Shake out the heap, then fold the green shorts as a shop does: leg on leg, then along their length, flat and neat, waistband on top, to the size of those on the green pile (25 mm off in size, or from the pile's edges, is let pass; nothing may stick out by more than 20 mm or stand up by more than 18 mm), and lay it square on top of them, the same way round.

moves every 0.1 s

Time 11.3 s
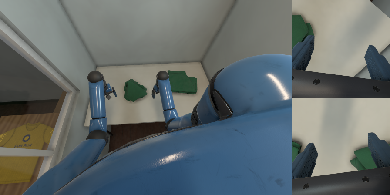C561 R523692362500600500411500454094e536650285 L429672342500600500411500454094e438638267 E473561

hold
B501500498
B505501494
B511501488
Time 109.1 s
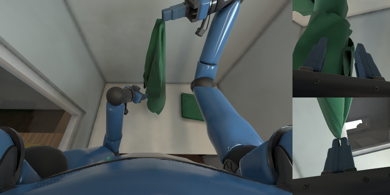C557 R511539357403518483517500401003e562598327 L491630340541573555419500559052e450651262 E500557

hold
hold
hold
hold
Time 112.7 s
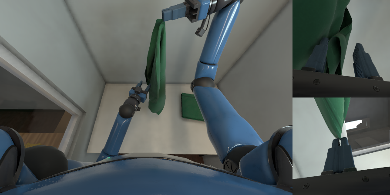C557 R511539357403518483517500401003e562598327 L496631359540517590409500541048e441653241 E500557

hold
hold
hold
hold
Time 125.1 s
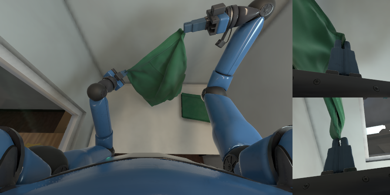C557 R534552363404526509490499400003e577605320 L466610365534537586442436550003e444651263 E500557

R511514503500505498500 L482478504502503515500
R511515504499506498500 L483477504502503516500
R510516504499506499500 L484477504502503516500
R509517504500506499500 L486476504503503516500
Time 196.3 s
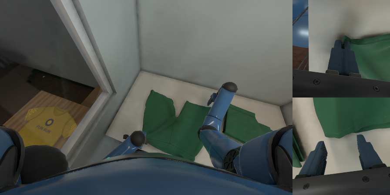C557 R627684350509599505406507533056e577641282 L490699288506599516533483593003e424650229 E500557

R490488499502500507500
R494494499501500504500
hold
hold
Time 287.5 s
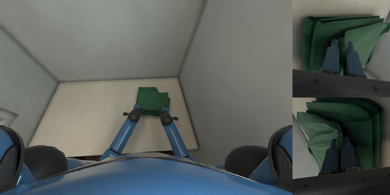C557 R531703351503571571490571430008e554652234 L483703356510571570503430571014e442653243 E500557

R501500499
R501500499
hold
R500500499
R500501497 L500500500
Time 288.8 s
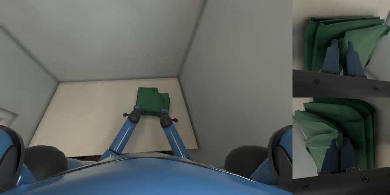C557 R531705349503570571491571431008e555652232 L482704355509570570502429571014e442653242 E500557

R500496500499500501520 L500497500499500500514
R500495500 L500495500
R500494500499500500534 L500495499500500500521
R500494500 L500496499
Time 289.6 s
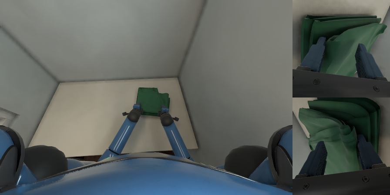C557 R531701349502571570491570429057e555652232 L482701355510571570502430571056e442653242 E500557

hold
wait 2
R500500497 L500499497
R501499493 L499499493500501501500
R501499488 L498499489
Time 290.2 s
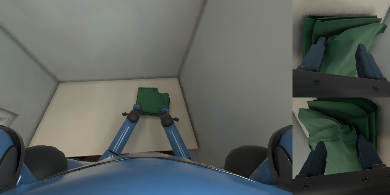C557 R531700347502571570491570429057e556652230 L482701354510571570503430571056e441653241 E500557

R501499485 L497499486
R501498485500501501500 L497498485
R501498485 L496498486
R502498486501500500500 L496498486
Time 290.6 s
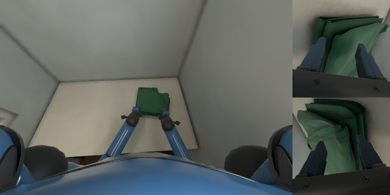C557 R531700342502571570490570429057e558651225 L481700348510571570503430571056e439653235 E500557

R502497486 L496497486
R502496485 L495496486
R503495486 L495495487
R503497489 L496496489
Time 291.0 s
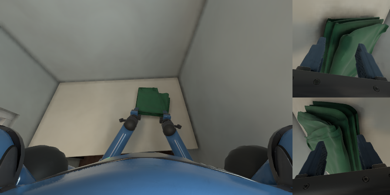C557 R532698334502570571490571430057e561649219 L478698341510571570503430571056e435652230 E500557

R501497493 L497498492
R500498496 L499499497
hold
hold
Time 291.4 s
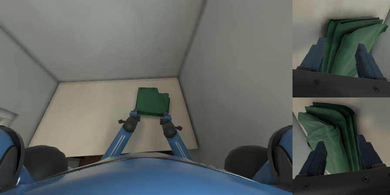C557 R533697332502570571490571430057e562648217 L478697339510571570503430571056e434651228 E500557

hold
R499498502497500500495 L502497501497500500496
R496495504493500501487 L504494502494501500488
R493493507490500502500 L506493504491501500500
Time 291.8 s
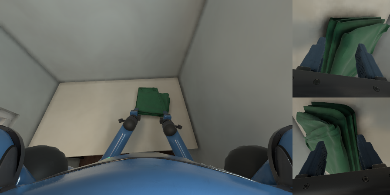C557 R532696333502574567489567427057e561649220 L479696340510574566503433574056e436652230 E500557

R492493508487499503478 L509492505488501500479
R491493508486499503500 L510493506486501500500
R491495508486499502484 L510495506486501499482
R491498508486499503500 L511498505486501499500
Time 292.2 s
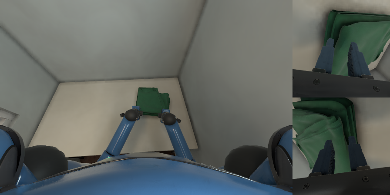C557 R528694336498586551488550414027e555652231 L483693342512586550504449586027e441653241 E500557

R491500508486499503493 L511500505486502500492
R491501508486499503500 L511501505486502500500
R491502508487499504492 L511502506486502499493
R491503508487500504500 L511502506486502499500
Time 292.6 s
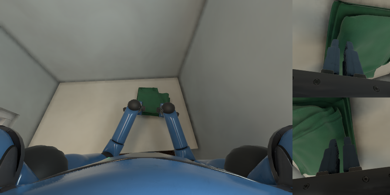C557 R524694340492594532487531406012e550653246 L488694344514594531506468595012e448652254 E500557

R491503507487500503497 L511502505486502499497
R492502506489499502500 L509502504489502499500
R495501504492499502500 L506502503493502500500
R498500502 L504501501496501500500
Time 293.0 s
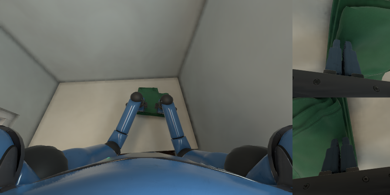C557 R521695343488598516487514402007e547652257 L492695346515598514509485598008e452650265 E500557

hold
R500500499500500500500
hold
hold
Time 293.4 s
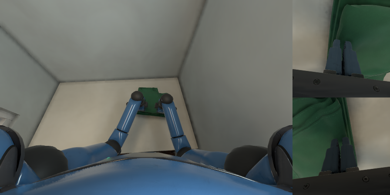C557 R521695343488598515487513402007e547652258 L492695347515598513509486599008e452650266 E500557

R500504500 L500504501
R500508500 L500508501
R499509500 L499509501
R499508501 L499509501
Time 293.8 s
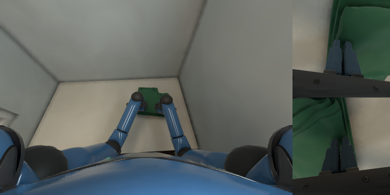C557 R520698343488598515487513402007e547652258 L492698347515598513509486599008e452650266 E500557

R500509500 L500509501
R500508500 L500508501
R500505500 L500505501
hold
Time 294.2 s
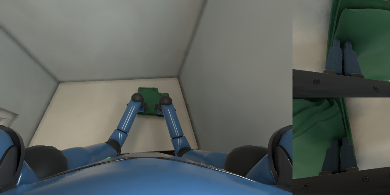C557 R520702343488598515487513402007e547652257 L492701347515598513509486599008e452650266 E500557

hold
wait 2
R500500500 L500501500
R500502501 L501502500
R500503501 L501503500
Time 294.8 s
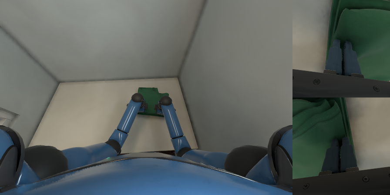C557 R520702343488598515487513402007e547652258 L492702347515598513509486599008e452650266 E500557

R499503501 L501504500
R499504500 L501504501
R500504500 L500504501
R500504501 L500504500
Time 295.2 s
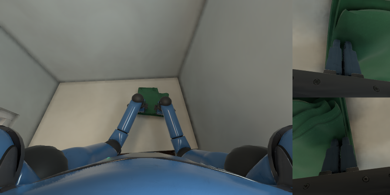C557 R520704344488598515487514402007e547652258 L492704348515598513509486599008e452650267 E500557

R499503501 L500505500
R499503501 L501505500
R500504501 L500505500
hold
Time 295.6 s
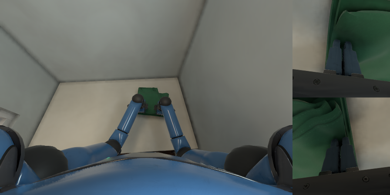C557 R520705344488598515487514402007e547652258 L493705348515598513509485598008e452650267 E500557

L500503501
R500503500 L500504501
hold
L500503500
R500504501
L500504500
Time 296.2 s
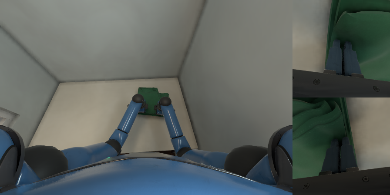C557 R520705344488598516487514402007e547652258 L493705348515598513509485598008e453650267 E500557

hold
hold
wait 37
R501497499 L499497500
R501491499 L499491499
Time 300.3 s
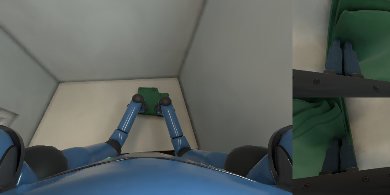C557 R520703344488598515487514402007e547652258 L493703348515598513509485598008e452650267 E500557

R501488500 L499488498499499500500
R501486499 L499486498
R501485498 L499485498499500500500
R501487498 L499486498
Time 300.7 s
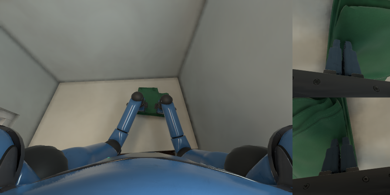C557 R520697343488598515487514402007e547652258 L492697347515598512509487599008e452650267 E500557

R501492499 L499492499
hold
hold
hold
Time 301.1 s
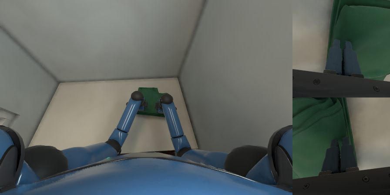C557 R521696343488598515487514402007e547652258 L492696347515598512509487599008e452650267 E500557

hold
R500499499 L500499499
Re500506501 Le501506502
Re499511502 Le501511503
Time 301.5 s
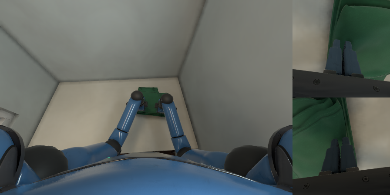C557 R521694343488598515487513402007e547651258 L492694347515598512509487599008e452649267 E500557

Re499514503 Le501514504
Re499516504 Le502515504
Re499517505 Le502517505
Re498518506 Le502517505
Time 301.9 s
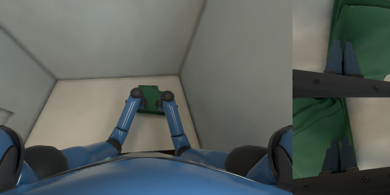C557 R521687343488598515487514402007e547651259 L492687347515598512509487599008e453648268 E500557

Re498517506 Le502516506
Re498515506 Le502515505
R499500500e499513505 Le502512505
Re499510504 Le502509504
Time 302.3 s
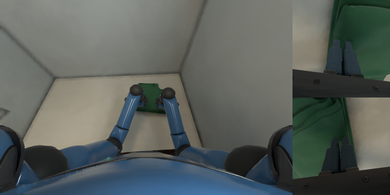C557 R520680343488598515487514402007e546651262 L492680346515598512509487599008e454648270 E500557

R500501500 L500501500
hold
hold
hold
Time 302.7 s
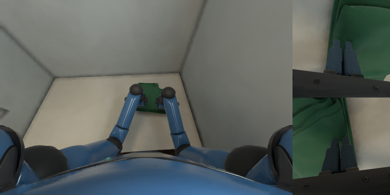C557 R520679343488598515487514402007e546651262 L492679347515598512509487599008e454649270 E500557

R498499500 L499497509500500501500
R496498500500500499500 L497493519501500501500
R494498501500500498500 L495491529502500501500
R492499501500500498500 L493491537502500502500
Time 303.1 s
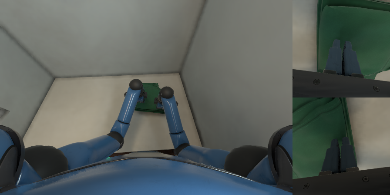C557 R518679343490598515487514402007e545651263 L490676357514598514509485598008e455646276 E500557

R491499501500500498500 L493491540503500502500
R491499501500500498500 L493493540503500502500
R490499500499500498500 L494496539503500502500
R490499500499500498500 L495499540503499502500
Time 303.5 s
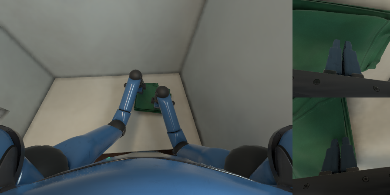C557 R514678343493599514488513402007e544650265 L487674375511598517509482598008e458640290 E500557

R489500501500500498500 L494501540503499502500
R488500502500500498500 L495503540502500502500
R488501501500500498500 L495506541502500502500
R488501501500500498500 L495508539503500502500
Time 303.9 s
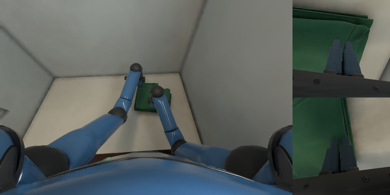C557 R509679344497599514488514402007e541650267 L485676393507598520510480597008e459630303 E500557

R490501501500500498500 L497507531502500502500
R493501501 L498505522502500502500
L499503511
R499499499500500500500
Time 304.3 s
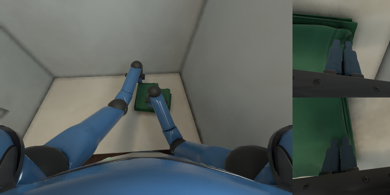C557 R506679344498599514488514402007e539649268 L484678401505598521510478597008e461621311 E500557

hold
hold
R500501500 L500502498
R500502501 L499505497
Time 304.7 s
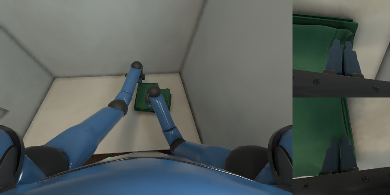C557 R506679344498599514488514402007e539649268 L484679400505597522510478597008e461622310 E500557

R500503500 L499508496
R500504500 L499509496500500499500
R500505500 L499509497
R500504500 L499508498
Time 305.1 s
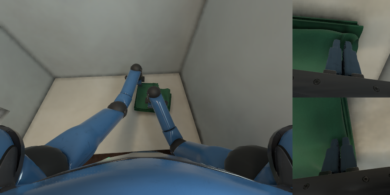C557 R506681345498599514488514402007e540649268 L484683399506597522510478597008e460624309 E500557

R500504500 L499508500
R500505500 L500508503
R500506500 L500506507
R500505499 L500505509
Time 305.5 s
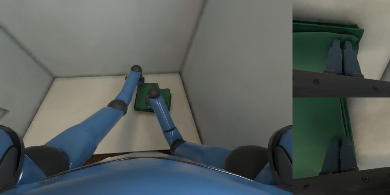C557 R506683345498599514488514402007e540649268 L483686401506597522510478597008e460622311 E500557

R500505499 L500503511
R500505500 L500502510
R500504500 L500501507
R500503500 L500501505
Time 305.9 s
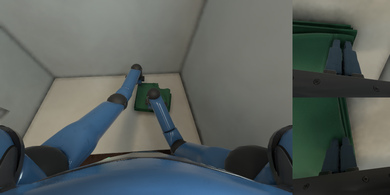C557 R506685345498599514488514402007e540650267 L483688405506597522510478597008e461616316 E500557

hold
R500500500
hold
hold
R500501500 L500501500
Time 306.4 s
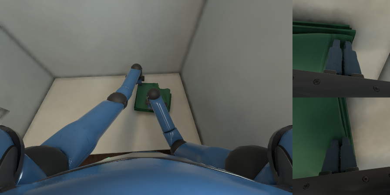C557 R506686345498599514488514402007e540650267 L483688405506597522510478597008e461614316 E500557

R500502500 L501503501
R500503500 L501504501
R500503501 L500504501
R500504501 L500505501
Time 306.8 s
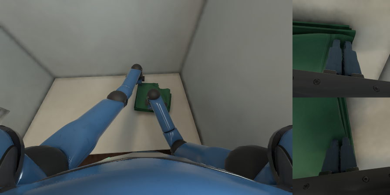C557 R506687345498599514488514402007e540650267 L484689406506597522510478597008e461613318 E500557

R500504501
R500504501
R500504501 L500505500
R500504501
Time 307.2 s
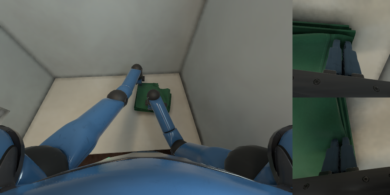C557 R506689345498599514488514402007e540650267 L484689406506597522510478597008e461612319 E500557

R500504501
R500504501
R500504501
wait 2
R500504500
L500506500
hold
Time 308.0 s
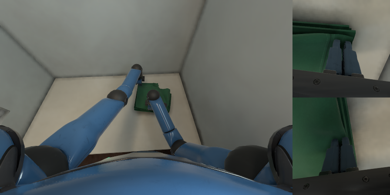C557 R506689346498599515488515402007e540650267 L484689407506597522510478597008e461612319 E500557

hold
Le500505498
R500502500 L500504500
R500498500 L500500500
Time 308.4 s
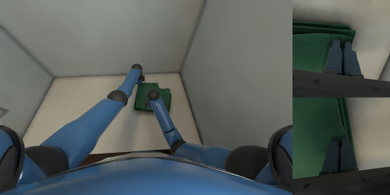C557 R506688346498599515488515402007e540650267 L484688407506597522510478597008e461612319 E500557

R500493499 L500495499
R501487499499500500500 L500489498
R501483498 L500484496
R500483498 L500482494
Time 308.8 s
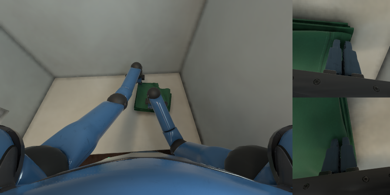C557 R506683345498599514488513402007e540649267 L484684405506597522510478597008e461616315 E500557

R499487498 L500485494
R500490499 L500490495
R500494500 L500494497
R500498501
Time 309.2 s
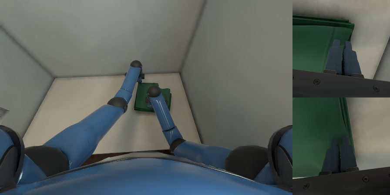C557 R506679344498599514488513402007e539649269 L484679403506597522510477597008e460620313 E500557

L499500499
hold
hold
R501498506 L497494494502499500505
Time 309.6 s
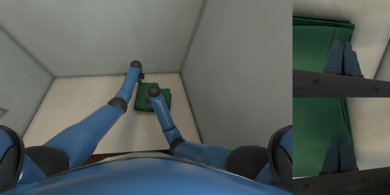C557 R506679344498599514488513402007e539649269 L483679403506597522510478597008e460620312 E500557

R503495513501499500500 L492488487504499500515
R504493520 L487484478506499499500
R504492525502500499500 L484480472508499498525
R505492527 L483481469508499499500
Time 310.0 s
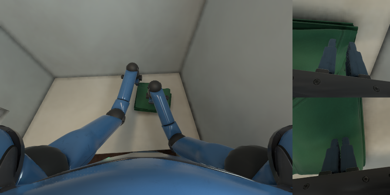C557 R508676353498599515489515402007e538647275 L478671394507595531508469595029e456633300 E500557

R505493527502500500500 L484483467508499499513
R506494527503500500500 L485486467508499499500
R506496527 L486490467508499499509
R506497526502500500500 L487494467508499499500
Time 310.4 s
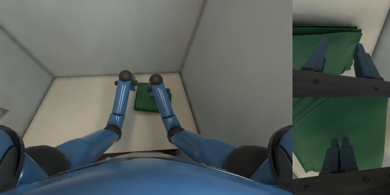C557 R510674365499598518489518402007e536643284 L472665379508590543506456590051e451644282 E500557

R505498526 L488497466509499499507
R505500525 L490499465509499499500
R505501525502500500500 L491500465508500499508
R505502524 L492500465508500499500
